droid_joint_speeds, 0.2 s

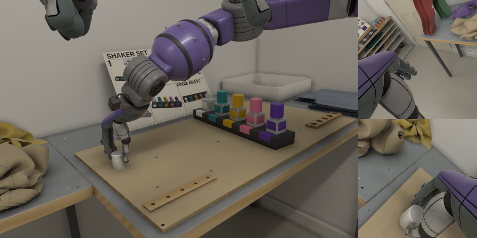R joints 111 7 -116 57 -119 64 -83, 668 -59 41, 0 0 -100, 87 -50 0, 30, tips 15 24 125, 24 69 126, 6 68 126, -10 40 66. L joints 104 77 -46 127 73 -103 60, 430 329 331, 0 1 -100, -94 -34 0, 96, tips 15 12 123, 21 -106 124, 4 -106 125, -13 -107 122. Torso joints 438. Base. Camera 388 512 318, 20 -93 -30, -98 -20 -5

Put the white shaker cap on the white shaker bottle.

[0.01, 0.01, 0.00, 0.02, 0.00, 0.01, 0.00, 0.85, 0.005, 0.041, -0.010, -0.003, -0.022, -0.004, 0.000, -0.023, -0.008, 0.000, 0.000, -0.013, 0.00, 0.00, 0.00, 0.00, 0.00, 0.00, 0.00, 0.00, 0.000, 0.000, 0.000, 0.000, 0.000, 0.000, 0.000, 0.000, 0.000, 0.000, 0.000, 0.000, 0.000, 0.000, 0.000, 0.00]
